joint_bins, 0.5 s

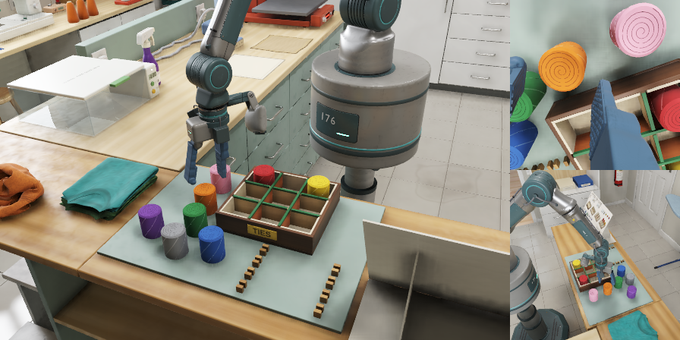R joints 5 45 104 0 32 -77, 575 -43 111, -1 0 -100, -95 30 1, 64. Torso joints 355. Base. Camera 1172 685 703, -59 -60 -53, -70 72 -4

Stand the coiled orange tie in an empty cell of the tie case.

130 131 123 128 130 126 182 128 128 128 128
